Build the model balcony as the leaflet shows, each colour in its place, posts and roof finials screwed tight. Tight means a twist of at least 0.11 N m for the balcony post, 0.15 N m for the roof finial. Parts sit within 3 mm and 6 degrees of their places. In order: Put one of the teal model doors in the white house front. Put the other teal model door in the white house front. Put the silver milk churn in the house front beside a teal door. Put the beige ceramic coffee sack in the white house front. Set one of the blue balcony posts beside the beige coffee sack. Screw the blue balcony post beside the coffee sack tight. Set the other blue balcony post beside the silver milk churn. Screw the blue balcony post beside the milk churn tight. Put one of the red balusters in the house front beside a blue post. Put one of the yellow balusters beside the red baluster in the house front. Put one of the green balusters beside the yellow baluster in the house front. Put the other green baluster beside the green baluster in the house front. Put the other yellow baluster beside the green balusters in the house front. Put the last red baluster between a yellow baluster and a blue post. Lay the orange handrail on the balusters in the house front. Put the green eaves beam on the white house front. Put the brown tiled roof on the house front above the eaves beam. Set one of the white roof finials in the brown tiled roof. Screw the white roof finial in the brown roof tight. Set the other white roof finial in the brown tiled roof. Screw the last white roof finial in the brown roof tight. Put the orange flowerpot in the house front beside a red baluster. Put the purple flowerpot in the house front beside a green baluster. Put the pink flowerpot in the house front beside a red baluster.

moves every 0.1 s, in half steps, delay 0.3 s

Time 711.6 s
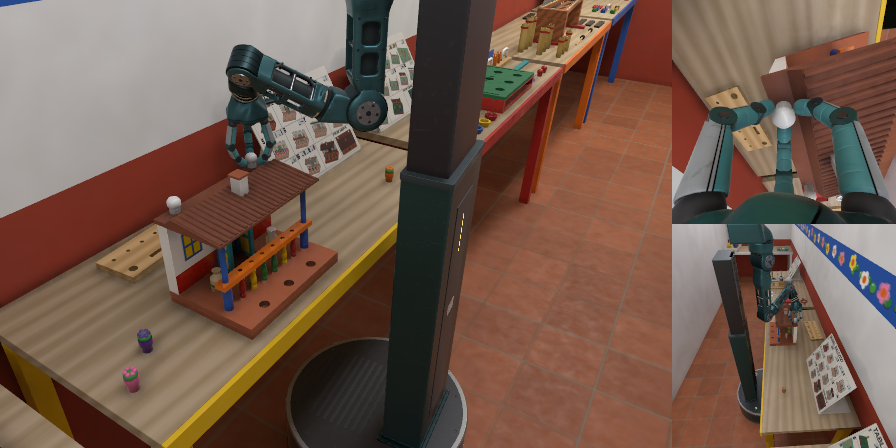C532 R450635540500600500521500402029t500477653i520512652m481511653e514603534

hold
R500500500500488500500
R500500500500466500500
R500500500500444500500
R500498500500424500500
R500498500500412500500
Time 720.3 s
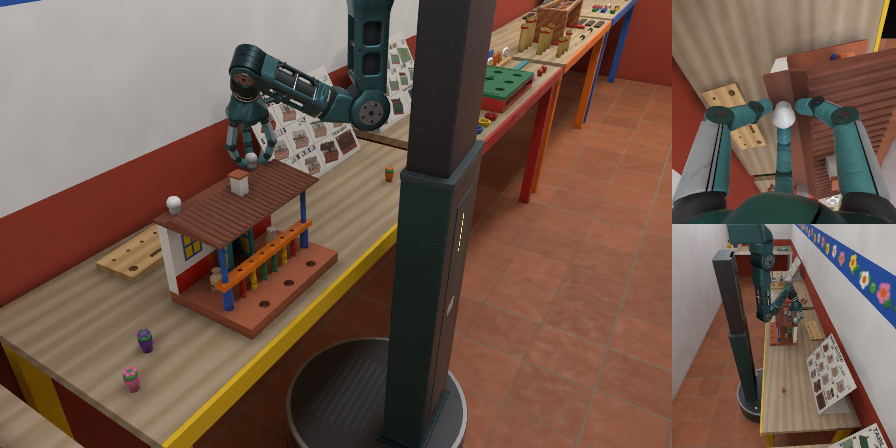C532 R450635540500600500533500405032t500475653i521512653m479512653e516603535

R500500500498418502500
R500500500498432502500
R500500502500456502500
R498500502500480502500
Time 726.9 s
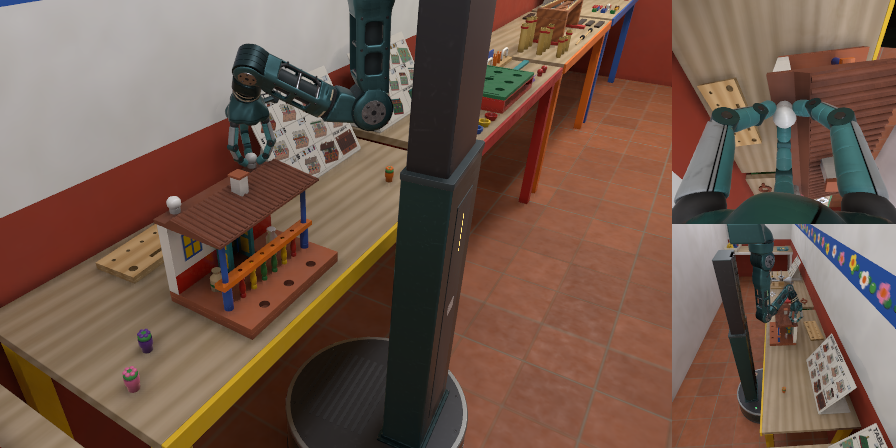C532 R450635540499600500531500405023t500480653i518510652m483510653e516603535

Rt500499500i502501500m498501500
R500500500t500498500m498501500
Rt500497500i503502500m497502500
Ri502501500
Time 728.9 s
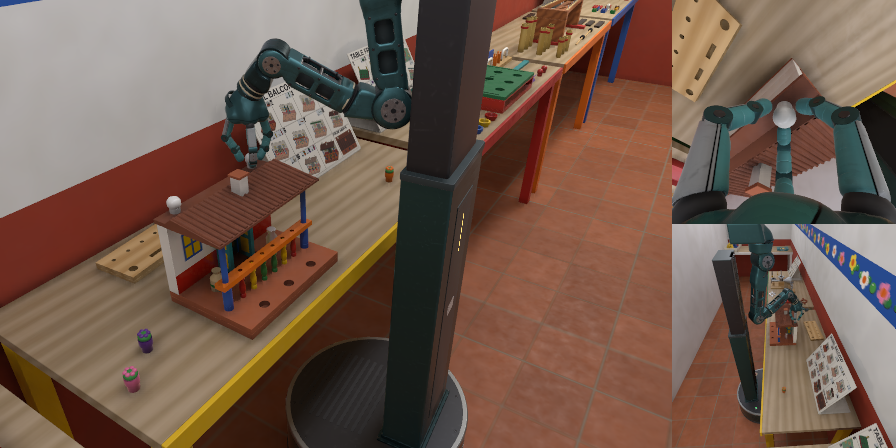C532 R450635540499600500597501474033t500475652i522513653m479512652e529601533

Rt500504500
Rt500504500i496498500m504498500
Rt500504500i501500500m499500500
Rt500502500
Rt500502499i495497498m505497498
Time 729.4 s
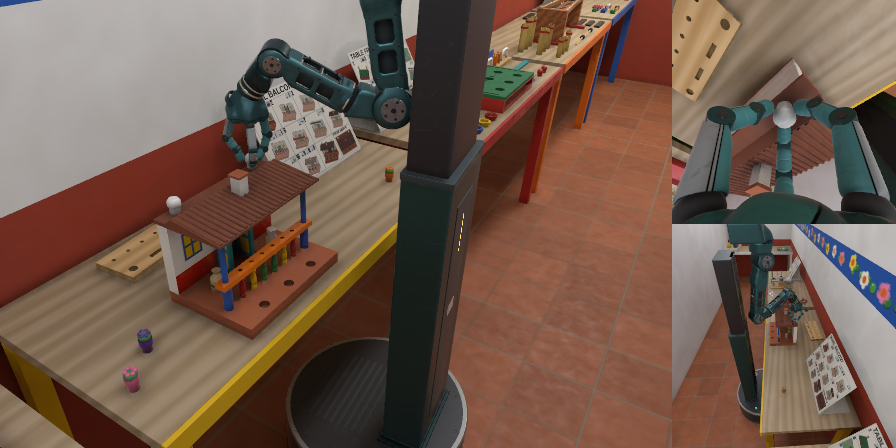C532 R450635540499600500597501474027t500478652i519511652m481511652e529601533

Rt500505497i490494495m509495496
R502500500500502500500t500508496i487493494m512493494
R502500500500516500500m511494495
R500498500500534500500i489494495
R500498500500552498500
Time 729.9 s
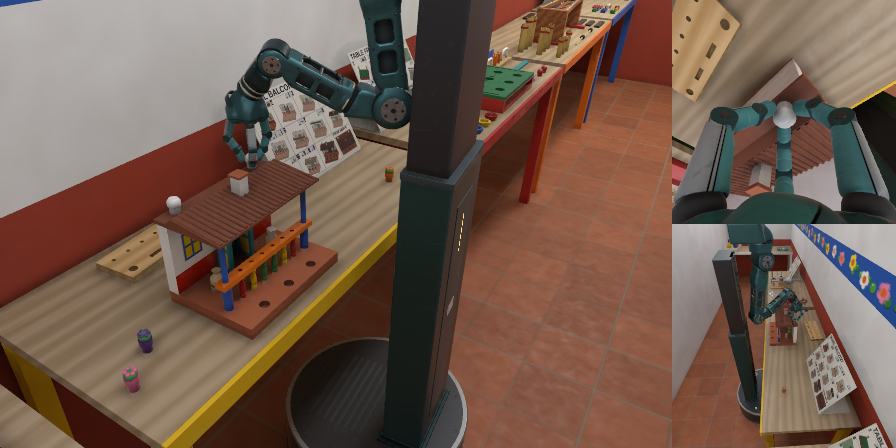C532 R450635540499600500597501474024t500480652i518510652m482510652e529601533

R500498498500564500500
R500498500500568500500
R500498500500568500500
R500498498502570500500
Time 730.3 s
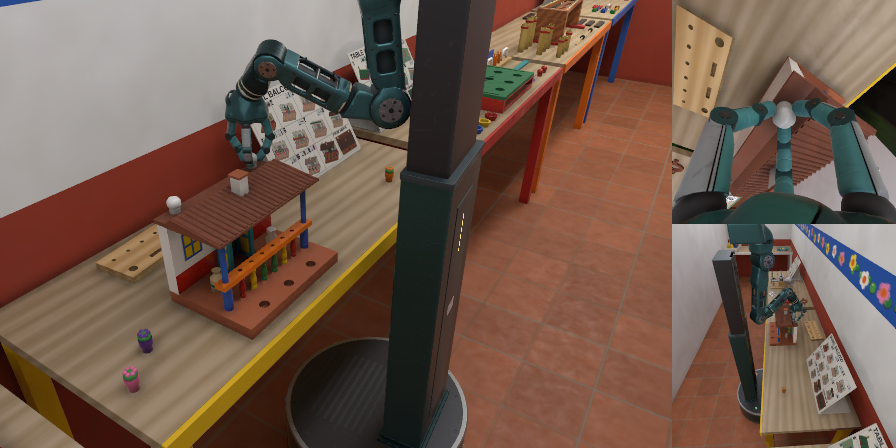C532 R450635540500600500588500452023t500480652i517510652m483510652e527601535

R500500498500568498500
R500500498500556498500
R500498498500544500500
R500498498500524500500
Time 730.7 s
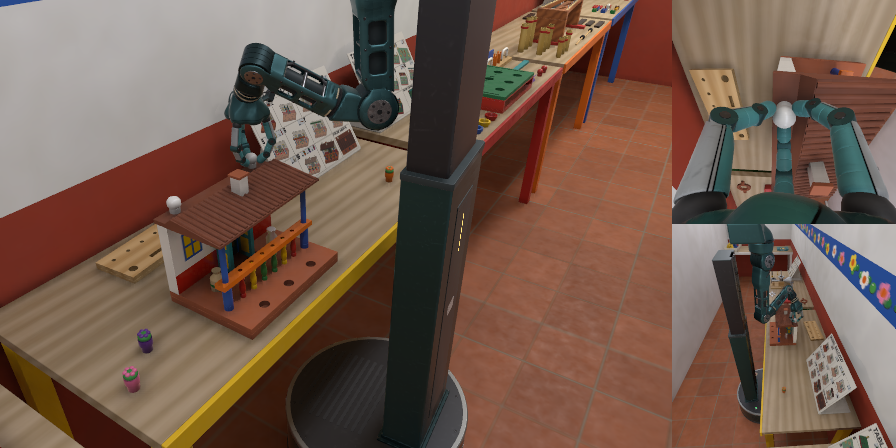C532 R450635540499600501546501411023t500480652i517510652m483510652e520602536

hold
hold
R500500500500500500500t500506498i492495497m507495497
Rt500502499i497498499m503498499
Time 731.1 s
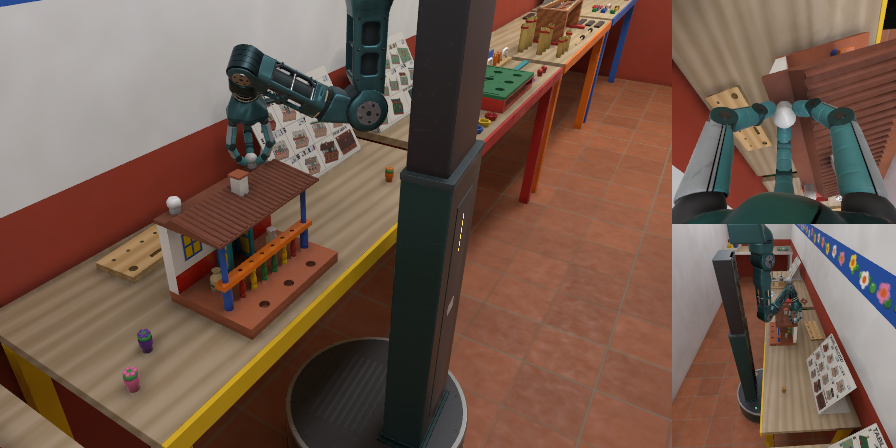C532 R450635540500600500521500402023t500480652i517510652m483510652e514603535

Rt500499500i501500500m499500500
Rt500499500m499501500
Rt500498500i502501500m498501500
Rt500498500
hold
Ri501501500m499501500
R500500500500496500500t500499500
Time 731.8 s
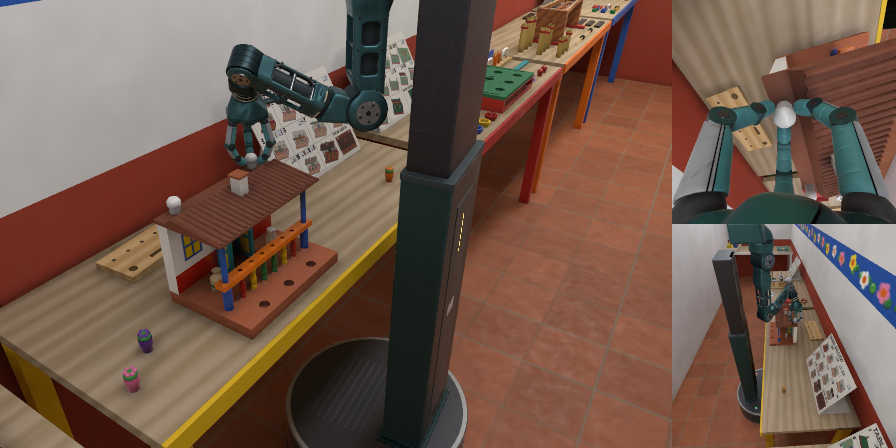C532 R450635540500600500521500402028t500477652i520511653m480511652e514603534

R500498500500476500500t500499500i501501500m499501500
R500498500500454500500t500499500
R500500498500432500500t500499500
R502500500500418500500
R502500500500412500500
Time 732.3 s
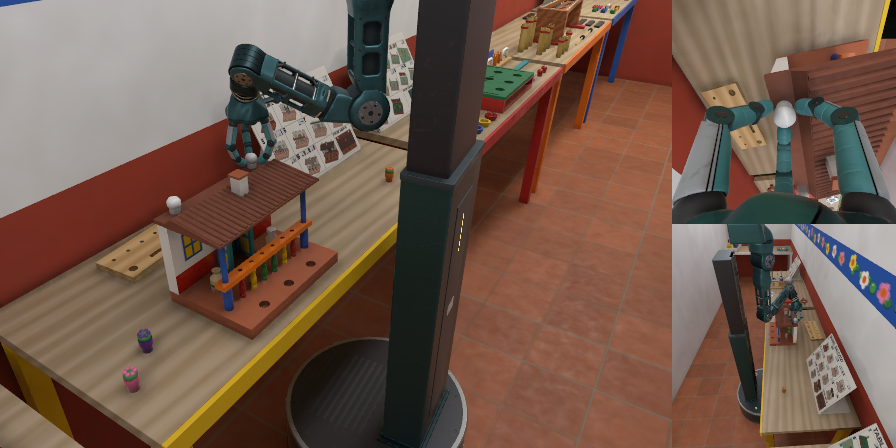C532 R450635540500600500528500404031t500476652i521512653m480512652e515603535

R500500500500412500500
R500498500500424502500
R500498500498442502500
R500500500498468502500
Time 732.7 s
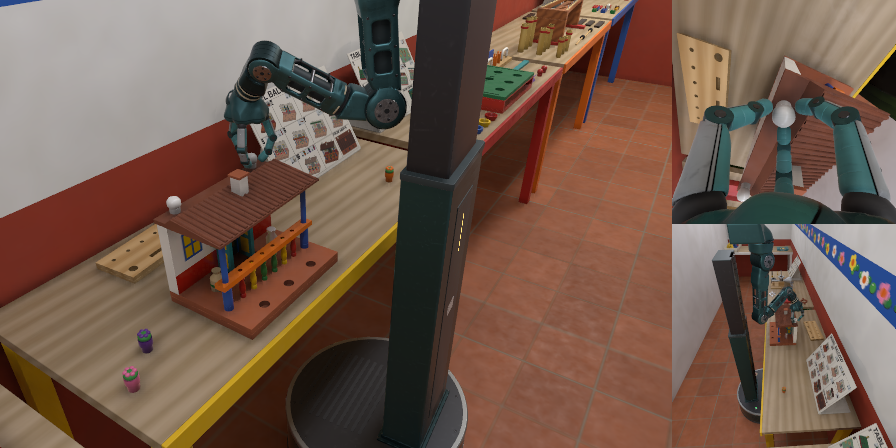C532 R450635540501600501576500436032t500476652i521512653m479512652e524602536

hold
hold
R500500502t500502500i497498500m502499500
Rt500504500i495497500m504498500
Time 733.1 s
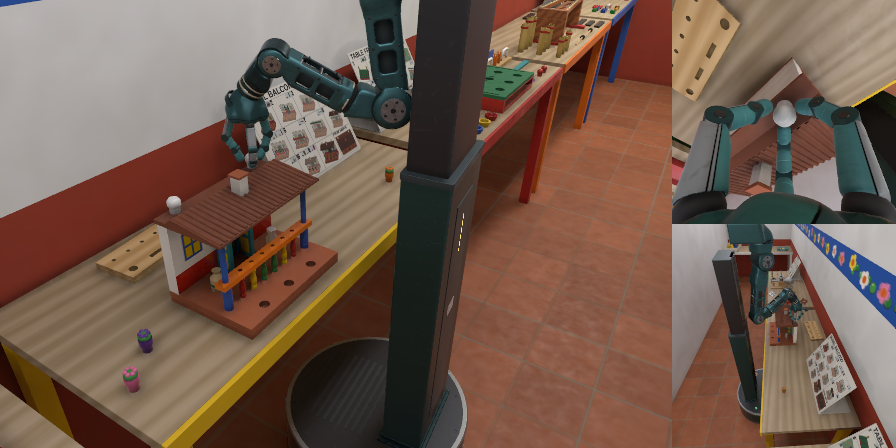C532 R450635540499600500597501474032t500475652i521512653m479512652e529601533

Rt500504500m504498500
Rt500504500i499500500m504497500
Rt500504500m501500500
Rt500502499i495497498m503498498
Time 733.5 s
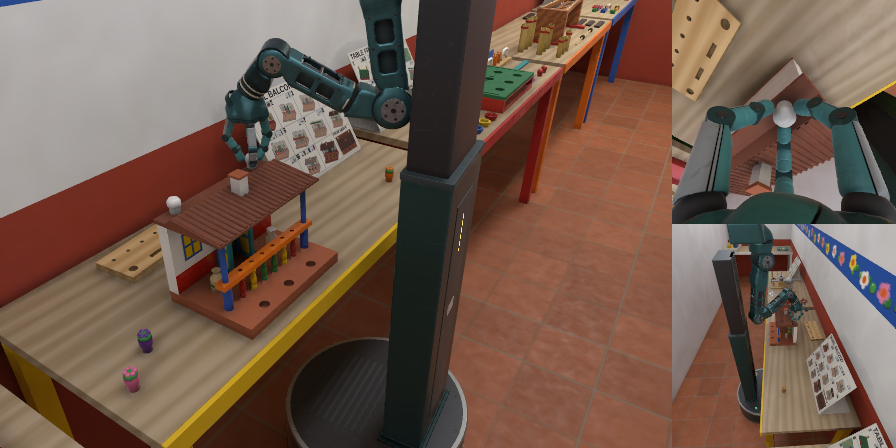C532 R450635540499600500597501474027t500478652i519511653m481511653e529601533

Rt500504498i490494496m508496496
Rt500505497i489494495m509495495
R500500500500502500500m508496497
R500500498500516500500
R500500498500534500500m508496497
R500500498500552498500m508495496
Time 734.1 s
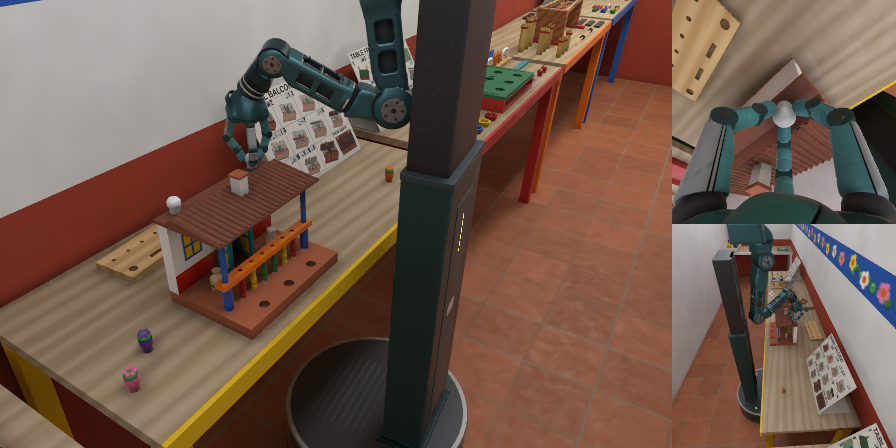C532 R450635540499600500597501474023t500480652i518510653m483510652e529601533

R500500500500564498500t500506497i489494495m509495495
R500500500500568500500t500507497m510494495
R500500500502570500500t500508497i488493494m511494495
R500500500502570500500
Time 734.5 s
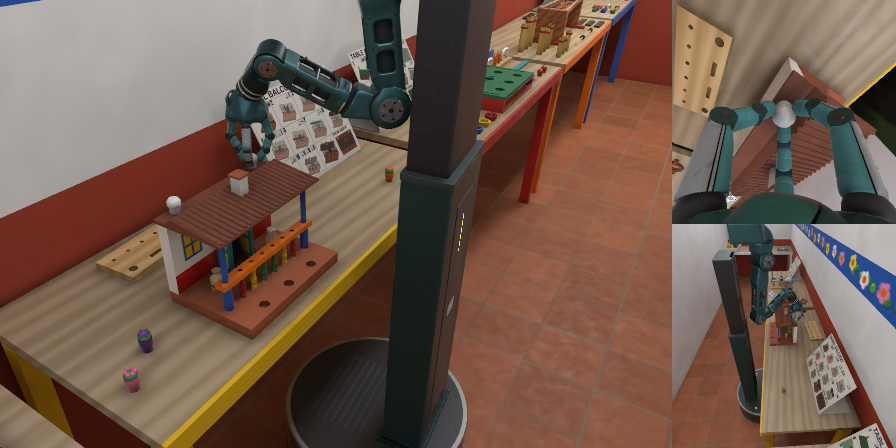C532 R450635540500600500584500447023t500480652i517510653m483510652e527601535

R500500500500566500500
R500500500500556500500
R500500500500544498500t500506498i491495496m508495496
R500500498500524498500t500502499i497498499m503498499
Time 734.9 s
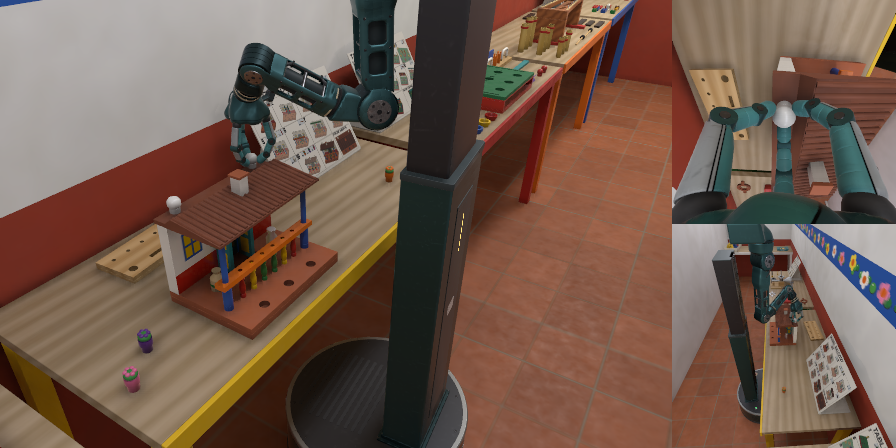C532 R450635540500600501552501414023t500480652i517510652m483510652e520602535

R500500500500508500500t500499500i501500500m499500500
R500500500t500499500i501501500m499501500
Rt500498500i501501500m498501500
Rt500498500i502501500m498501500
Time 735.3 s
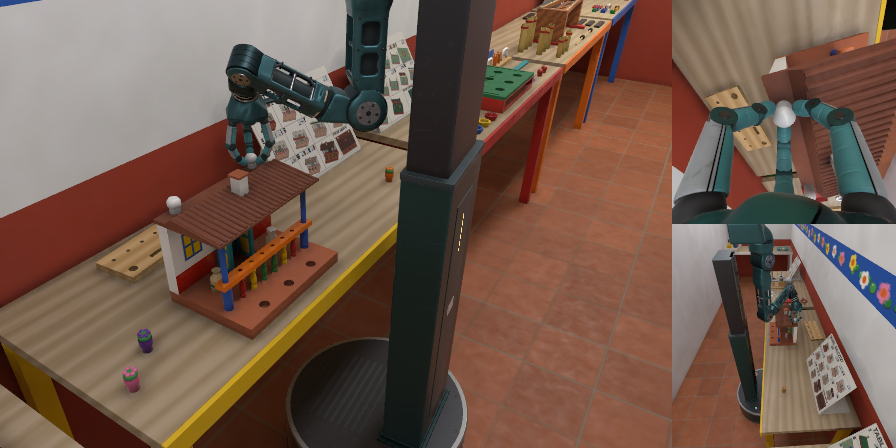C532 R450635540500600500521500402024t500480652i518510653m483510652e514603534

Rt500498500
Ri502501500
R500500500500496500500t500499500m499501500
R500498500500478500500t500499500
R500498500500454500500
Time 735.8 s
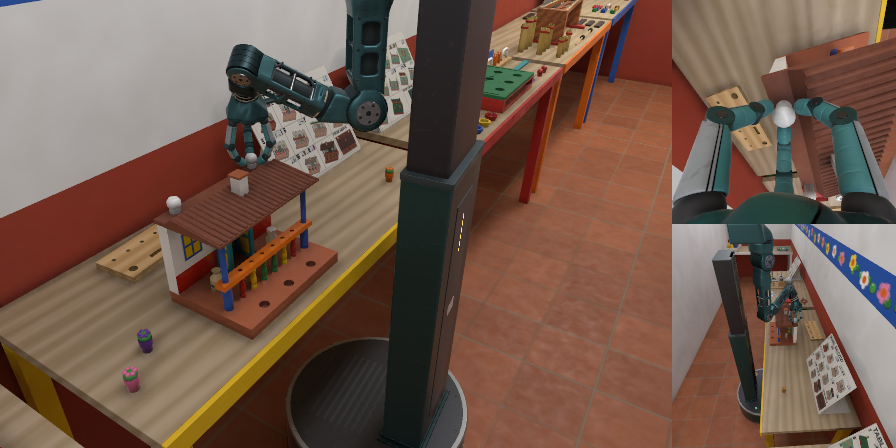C532 R450635540500600500521501402029t500477652i520512653m480512652e514603534

R500500500500432500500
R502500500500418500500
R502500500500410500500
R500500500500412500500
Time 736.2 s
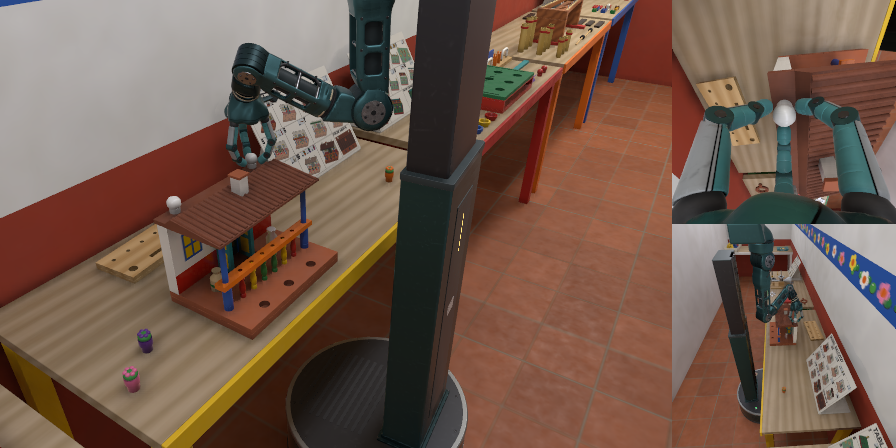C532 R450635540500600500544500410032t500476652i521512653m479512652e517603535

R500500502498426502500
R500500502498442502500
R500500500500468502500
hold
